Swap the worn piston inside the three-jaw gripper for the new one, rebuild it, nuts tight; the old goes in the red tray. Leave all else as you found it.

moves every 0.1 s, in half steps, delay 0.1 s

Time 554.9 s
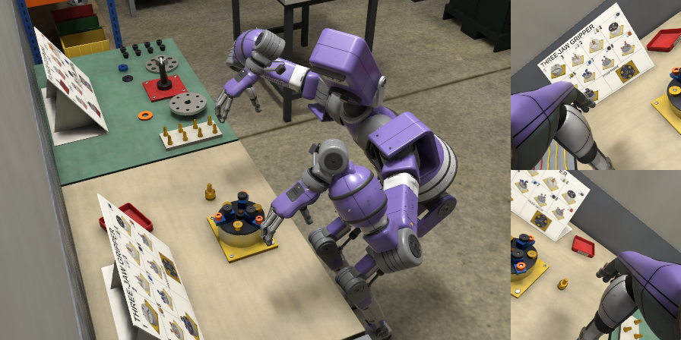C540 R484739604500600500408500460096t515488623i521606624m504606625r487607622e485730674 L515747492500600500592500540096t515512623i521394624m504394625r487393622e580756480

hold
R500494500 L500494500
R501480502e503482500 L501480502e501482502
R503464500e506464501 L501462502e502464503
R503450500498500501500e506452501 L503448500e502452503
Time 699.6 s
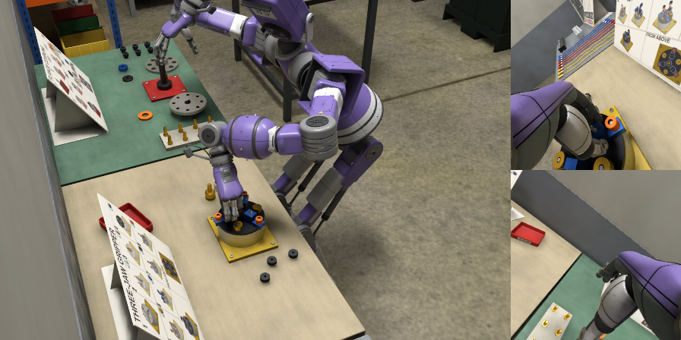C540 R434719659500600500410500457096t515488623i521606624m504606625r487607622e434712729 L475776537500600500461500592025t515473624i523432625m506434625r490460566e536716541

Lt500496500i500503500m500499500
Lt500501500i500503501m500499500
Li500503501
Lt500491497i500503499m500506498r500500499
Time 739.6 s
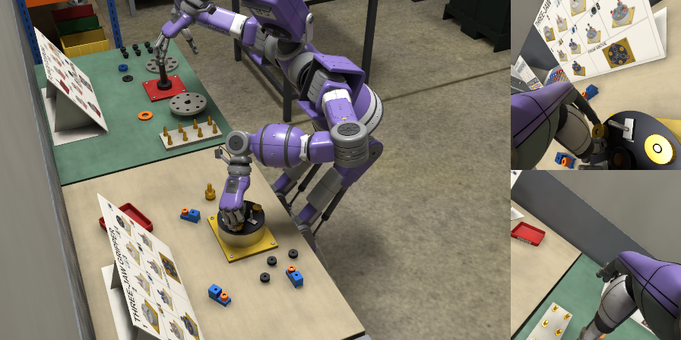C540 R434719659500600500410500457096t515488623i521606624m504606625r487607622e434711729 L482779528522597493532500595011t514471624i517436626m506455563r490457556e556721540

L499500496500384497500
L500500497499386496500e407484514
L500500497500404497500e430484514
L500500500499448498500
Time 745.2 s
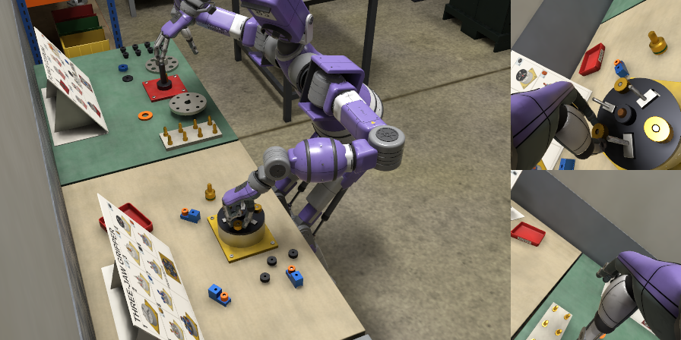C540 R434719659500600500410500457096t515488623i521606624m504606625r487607622e434711729 L482779529500597476600499496011t514471624i515436625m507456564r490459557e580729546

L497500500498402501500
Re502500499 L497500500500396500500e427472476
L496500498499388498500
Re500502500 L495500497499384498500e383458477
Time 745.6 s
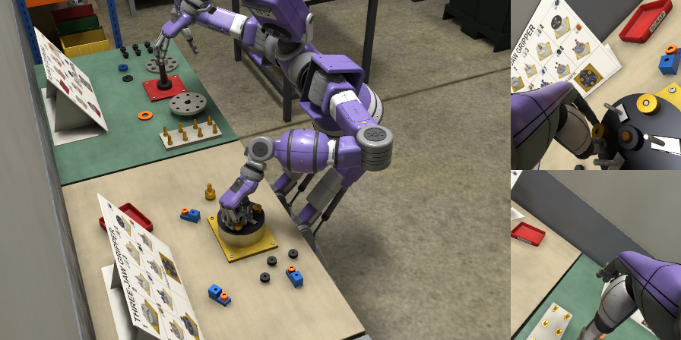C540 R434719659500600500410500457096t515488623i521606624m504606625r487607622e434711729 L482778529515597482579500562011t514471624i515435625m507455562r490458556e572726543

L496500498499386498500
L496498495498386497500
L496500495498384497500e387482502
L498500497498384497500
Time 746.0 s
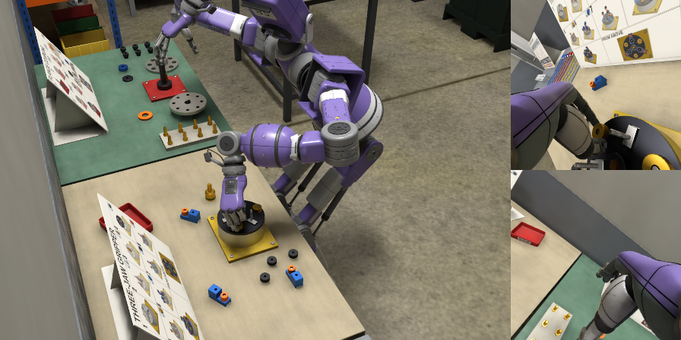C540 R434719659500600500410500457096t515488623i521606624m504606625r487607622e434711729 L482778528524597499509499600011t514471624i515436625m507455562r490458556e550720539

L499502496499386498500t506479494i503520493r500499500e408478516
L499502496500410497500e434470516
L499500498499452498500
hold
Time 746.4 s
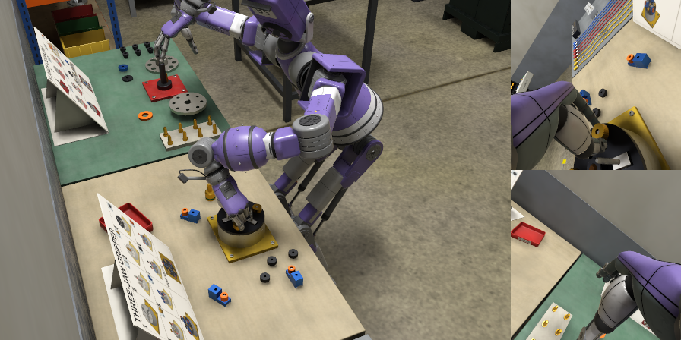C540 R434719659500600500410500457096t515488623i521606624m504606625r487607622e434711729 L482778528520597514443499582011t514471624i515436625m507455562r490457556e532715542

hold
hold
L496500498500504500500t503489497i502511497
L498498497500508500500t500501500i500501500
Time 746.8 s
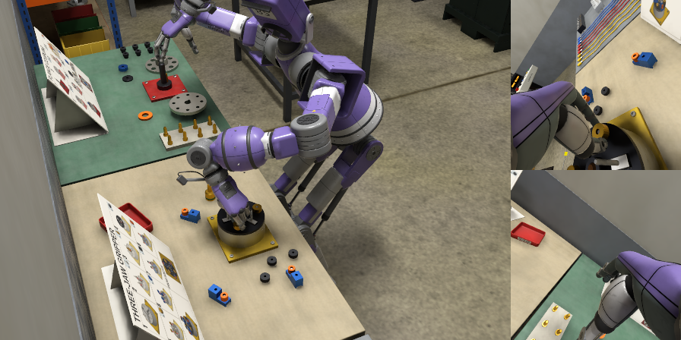C540 R434719659500600500410500457096t515488623i521606624m504606625r487607622e434711729 L482778528520597514441500581011t515471624i515436625m507455562r490457556e531715542

L497496500500518500500i500499500
L497492500499534498500t500501500i500499500
L497492502499566498500t500501500i500498500e539488495
L499496506500594500500t500502500i500498500e567492491
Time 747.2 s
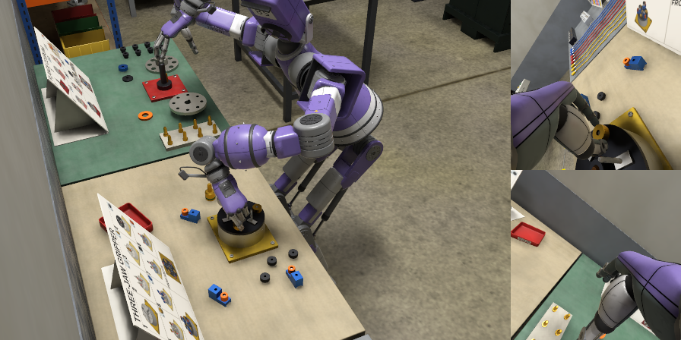C540 R434719659500600500410500457096t515488623i521606624m504606625r487607622e434711729 L482777528522597510457500590015t515474624i515433626m507455562r490457556e533715542

L502498506500610500500t500504500i500496500m500501504r500502504
L502500506500612500500m500502507r500501505
L502500506500616500500m500502508r500501505
L504500505500614500500m500500506r500501505
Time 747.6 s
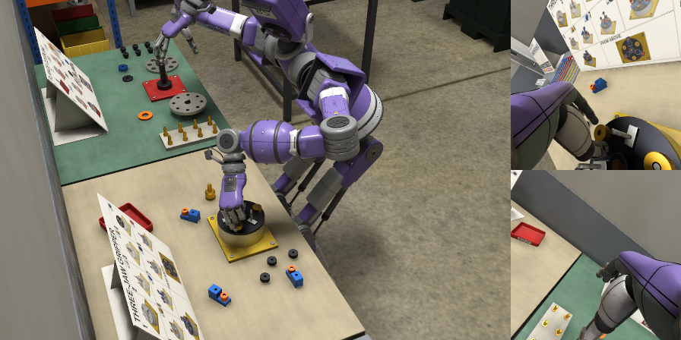C540 R434719659500600500410500457096t515488623i521606624m504606625r487607622e434711729 L482777529523597492533500594019t515477624i515430626m507457567r490458560e549716540

L505500503501612502500m499499505r500501505
L507500502501610502500m500500502r500501504
L506500501501606502500m500500502
L506502498500602500500
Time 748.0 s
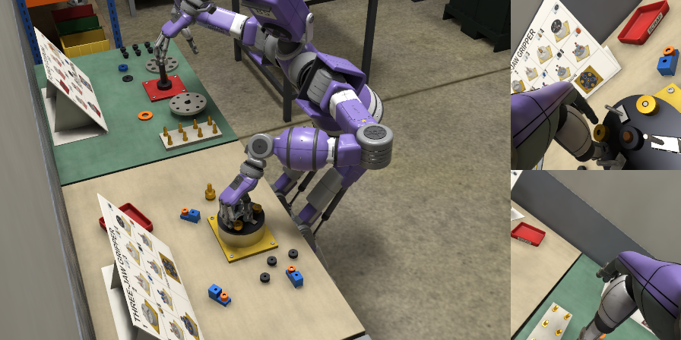C540 R434719659500600500410500457096t515488623i521606624m504606625r487607622e434711729 L482777529511597477591500542019t515477624i515429626m506457573r490459565e572725543

L506502498503594500500
L505502496503592500500
L505502496503590500500m500500501
L503500495501592502500
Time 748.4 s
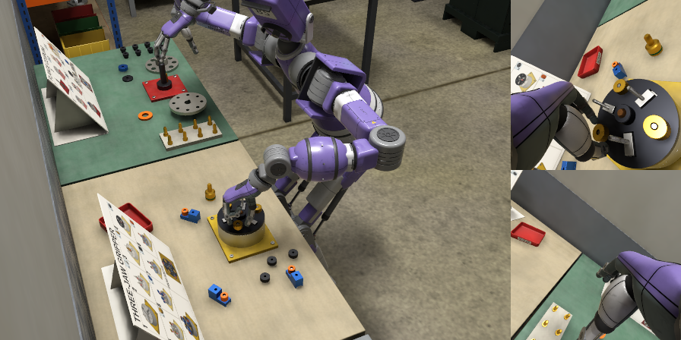C540 R434719659500600500410500457096t515488623i521606624m504606625r487607622e434711729 L483777529495597475597499476020t515477624i515429626m507457573r490460566e581729546

L503498498501594502500
L503500498503600500500
L502500496502608499500
L501500494502612499500
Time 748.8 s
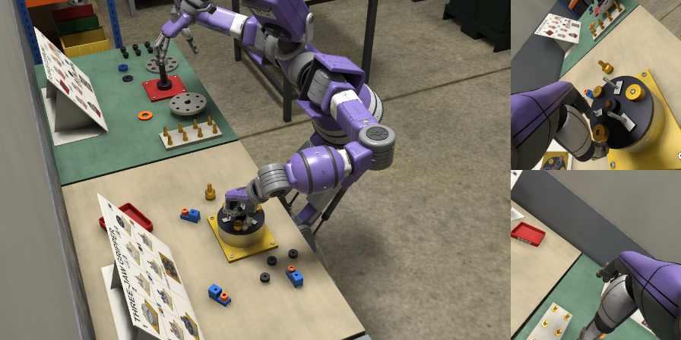C540 R434719659500600500410500457096t515488623i521606624m504606625r487607622e434711729 L483777529480597485560500420020t515477624i515429626m507457574r490460566e574726543

Re500500500 L499500496500616500500e381470481
L499504496500614500500
L498508494499614498500
Re500502500 L499510496500582497500e404494504
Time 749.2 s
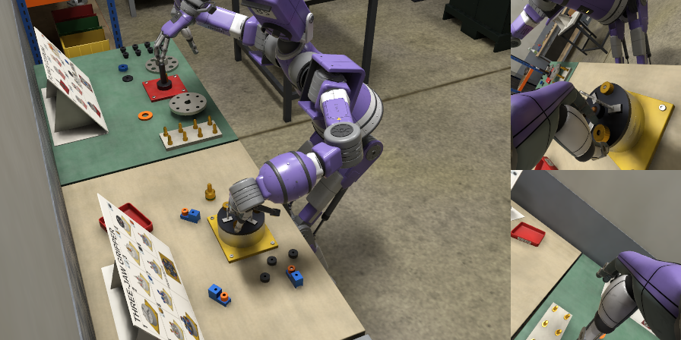C540 R434719659500600500410500457096t515488623i521606624m504606625r487607622e434711729 L483777528474597504484500401020t515477624i515429626m507457574r490460566e552721539

L499504498500540497500
L502500499
hold
hold
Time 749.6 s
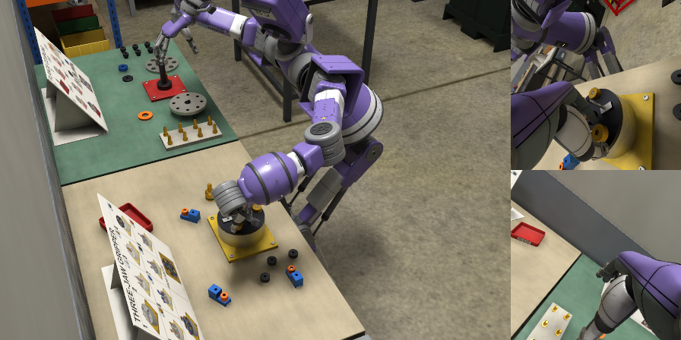C540 R434719659500600500410500457096t515488623i521606624m504606625r487607622e434711729 L483778528477597511458500409020t515477624i515429626m507457574r490460566e540720540

hold
L500500500499498498500t500496500i500506500
L500500500499494498500t500495500i500507500
L500500500500492500500t500495500i500507500
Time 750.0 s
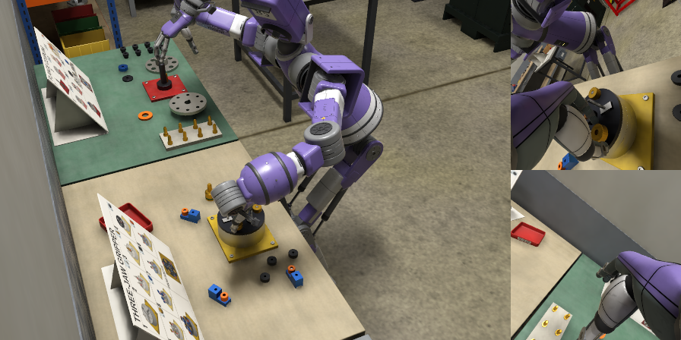C540 R434719659500600500410500457096t515488623i521606624m504606625r487607622e434711729 L483778528478597510459500409017t515476624i515432626m507457574r490460566e540720540

L500500500500492500500t500495500i500507500
L500500500500488500500t501500500i500503499
L498500501500478500500t501492498i502511497m500500499r500500499
L500500503500444500500t502484495i503518494m500500497r500500497
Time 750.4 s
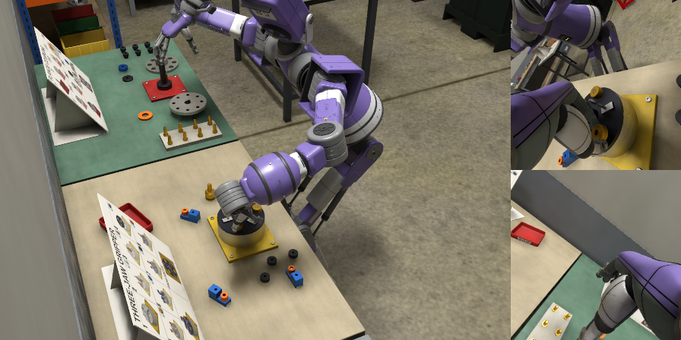C540 R434719659500600500410500457096t515488623i521606624m504606625r487607622e434711729 L483778528477597508466500406013t515473625i515435626m507457574r490460566e542720540

L500500503500408500500t502478493i504523492
L501500504501388502500m500500497r500500497e617516507
L500500503501386502500i504523491m500500497r500500497
L498500504500388503500m500500497
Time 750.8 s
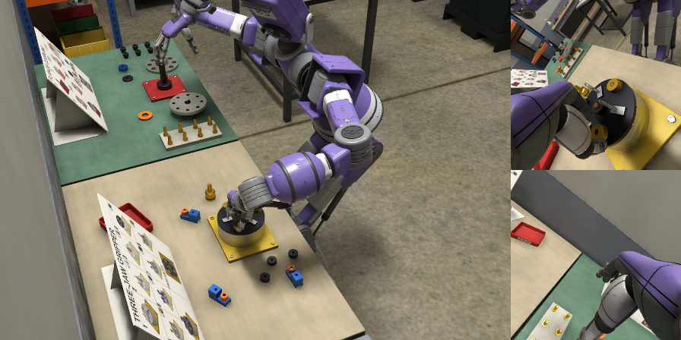C540 R434719659500600500410500457096t515488623i521606624m504606625r487607622e434711729 L483779529477597493529500404010t514471624i516436626m507457571r490459562e558723540

L500502503498390501500m500500497r500500497
L498500501500398500500
L498500501501406502500t505479493i502522492m500500497r500499497
L498500501498410501500
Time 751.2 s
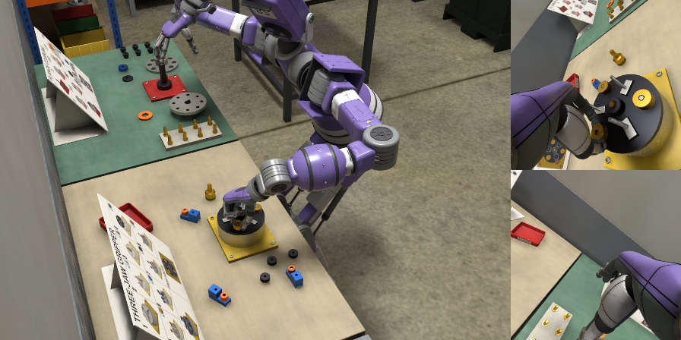C540 R434719659500600500410500457096t515488623i521606624m504606625r487607622e435711730 L482778529489597479586499450010t513472624i517436626m507457567r490459559e576727544

L498500501498412501500m500500497r500499498e516510508
L497500502500410500500
L497500502500408500500t505479493m500499498r500499499
L496500501500402500500
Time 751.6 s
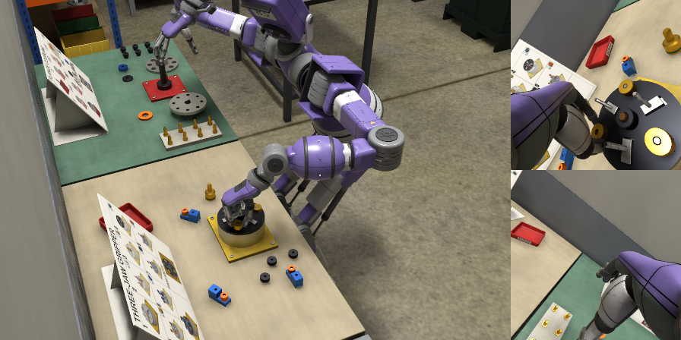C540 R434719659500600500410500457096t515488623i521606624m504606625r487607622e434711729 L482778529503597476599500510010t514471624i518436626m507457564r490458557e580729546

Re502500499 L497500500497398500500e430472476
L496500498499390498500
Re500502500 L498500497499384498500t506480493m500499499e385456476
L498500497499382498500
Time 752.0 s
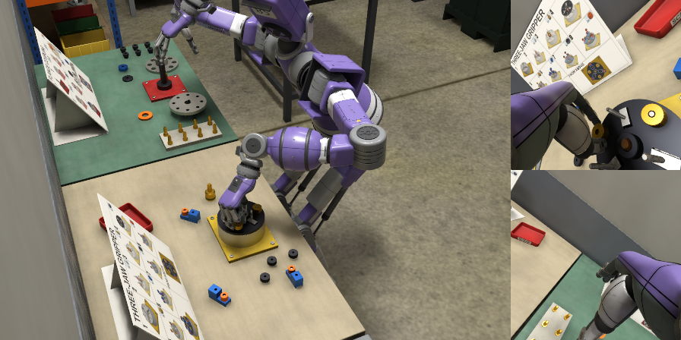C540 R434719659500600500410500457096t515488623i521606624m504606625r487607622e434711729 L482778529518597485567500574011t514471624i518436626m507456563r490457556e568724541

L499498496498384497500
L498498497498384497500e383476503
L498498497500384497500
L499498496500384497500e406476516
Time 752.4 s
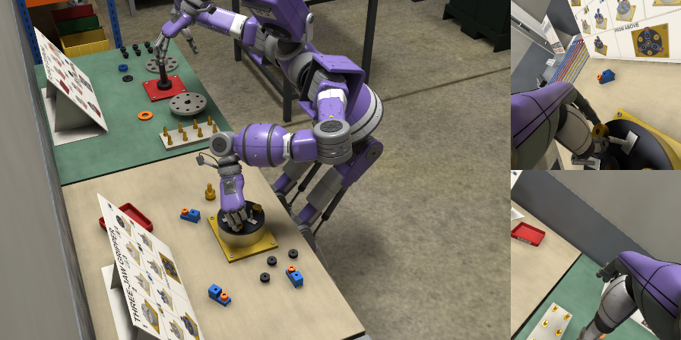C540 R434719659500600500410500457096t515488623i521606624m504606625r487607622e434711729 L482778528524597502492500600011t517471624i518436626m507455562r490457556e545718540

L500498497500404497500e427472517
L499496498498446497500
L498496501499482498500
L498498501
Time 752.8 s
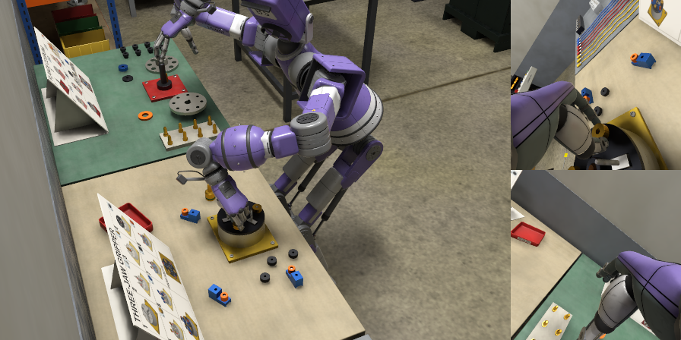C540 R434719659500600500410500457096t515488623i521606624m504606625r487607622e434711729 L482778528520597514442500581011t517471624i517436626m507455562r490457556e531714542

hold
L498494501
L498484501
L497472500500502500500
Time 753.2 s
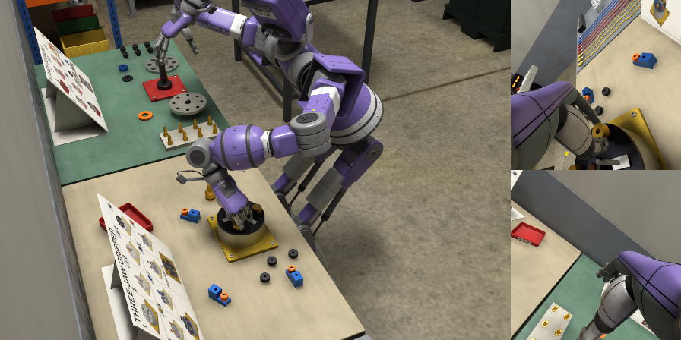C540 R434719659500600500410500457096t515488623i521606624m504606625r487607622e434712729 L482777528520597515441500581011t517471624i517436626m507455562r490457556e531714542

L497460500500504500500
L492450486500508500500
L483440455499514498500e493472508
L470450427499520498500
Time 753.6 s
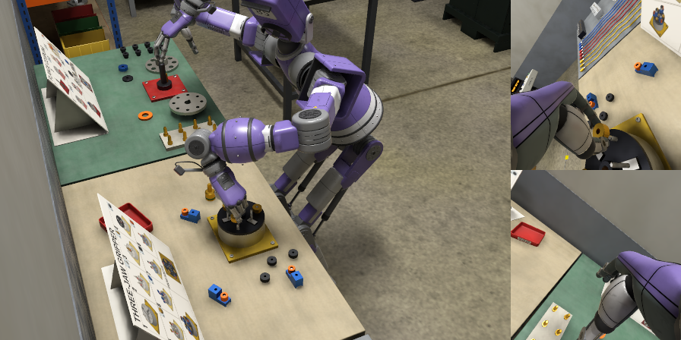C540 R434719659500600500410500457096t515488623i521606624m504606625r487607622e434712729 L481769526520597514445500583011t518471624i518436626m507455562r490457556e532712543

L460478407500526500500
L460526407500530500500
L466570418500532500500
L476602440497530500500e479540499
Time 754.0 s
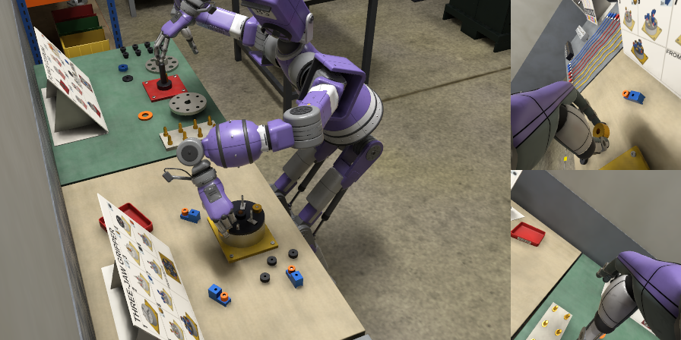C540 R434719659500600500410500457096t515488623i521606624m504606625r487607622e434711729 L474767508523597510461499592011t518471624i518436626m507455562r490457556e526710544

L486618463497528500500e489546496
L494610482498522501500e495542497
L498592494500514503500
L499568498500508503500
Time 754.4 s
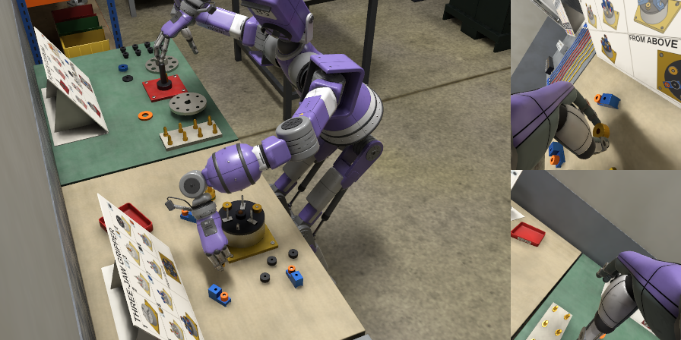C540 R434719659500600500410500457096t515488623i521606624m504606625r487607622e434711729 L471789501525597506477500597011t518471624i518436626m507455562r490457556e523719544

L501544502498504501500
L500522500
hold
hold
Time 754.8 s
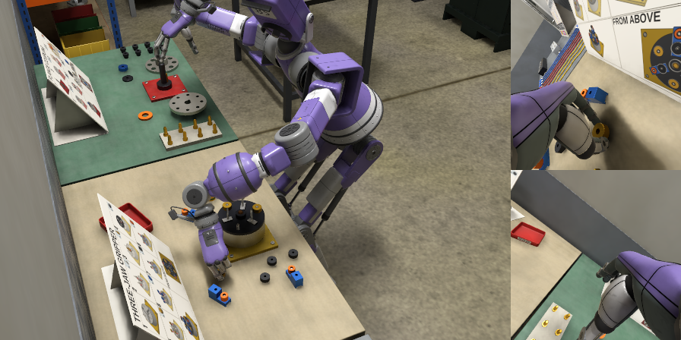C540 R434719659500600500410500457096t515488623i521606624m504606625r487607622e434711729 L471797501524597505479500598011t518472624i517436626m507455562r490457556e522723544

hold
L499500498
hold
L500502500
hold
L500500500
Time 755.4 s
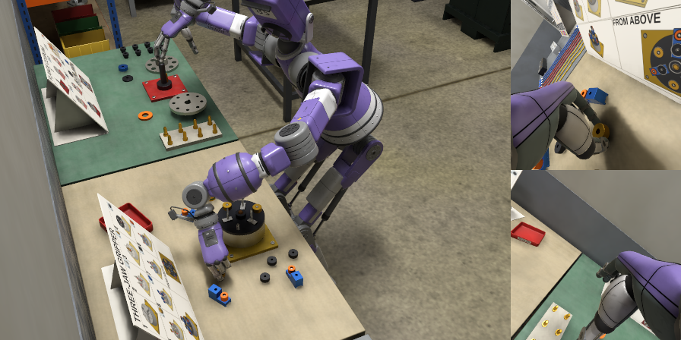C540 R434719659500600500410500457096t515488623i521606624m504606625r487607622e434711729 L471797501524597505480500598011t518472624i517436626m507455562r490457556e522723544

hold
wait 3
Lt501488497i500513496
L501502504t500499500i500501500
L501502507t500501500i500499500
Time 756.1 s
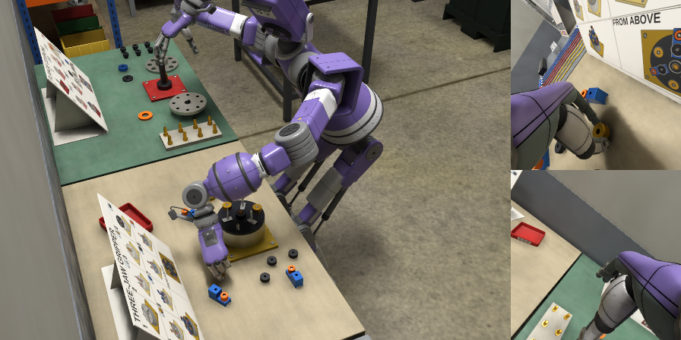C540 R434719659500600500410500457096t515488623i521606624m504606625r487607622e434711729 L471797501524597505480500598012t518472624i517436626m507455562r490457556e522723544

Lt500502500i501499500
Lt500502500i501499500
Lt500503500i500498500
Lt499505500i499494499m500501504r500501503
Lt498504500m500501506r500501505
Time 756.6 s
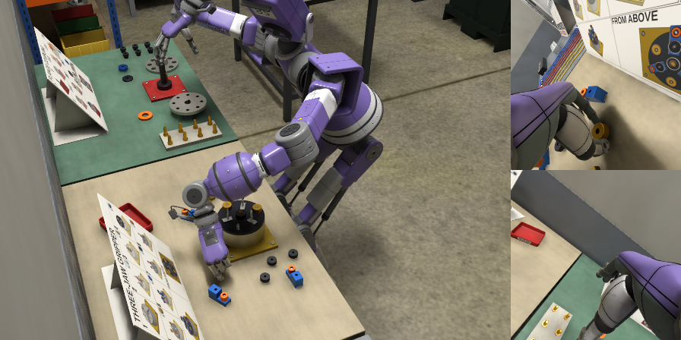C540 R434719659500600500410500457096t515488623i521606624m504606625r487607622e434711729 L471797502524597505480500598016t518475624i518433626m507455562r490457556e522723544

L500500500t498502500i498497499r500501505
Lm500500506r500501506
Lm499500505r500501505
L500498500m499501505
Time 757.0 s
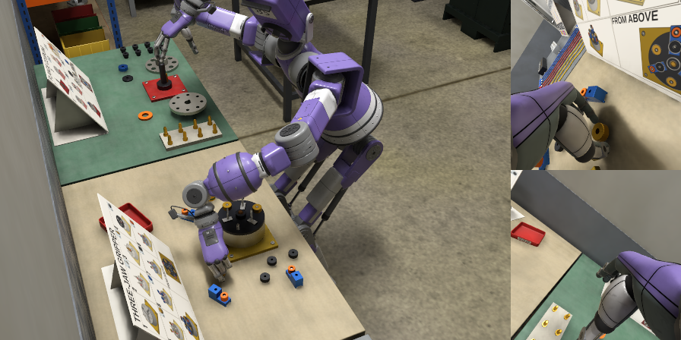C540 R434719659500600500410500457096t515488623i521606624m504606625r487607622e434711729 L471797502524597505480500598021t516478624i515428625m507456569r490459562e522723544

L500492500
L498480501m500500502
L498462501500516500500
L499442506500548500500
